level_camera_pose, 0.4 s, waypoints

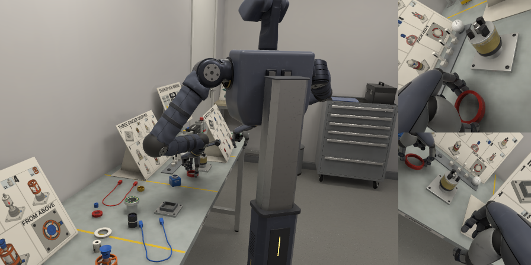R 230 507 1602, 0 100 1, -95 0 30, 16, tips 15 25 124, 15 69 126, 7 43 74, -10 40 66, -21 39 60. L -18 604 1457, -1 100 0, 48 0 -88, 53, tips 15 -12 124, 24 -81 125, 6 -80 125, -10 -40 60, -21 -40 55. Base. Camera 632, 1 26 96, 100 -2 0
R557627650500600501405500530016t500500500i500500500m500500500r500500500l500500500 L495651614499600500548500412053t500500500i500500500m500500500r500500500l500500500 B500500500

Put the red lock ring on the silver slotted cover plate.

Rt500501500i500499499l501500499 L495646614500600500548500412039t501489499i500506500m500505499r500499497l500499497
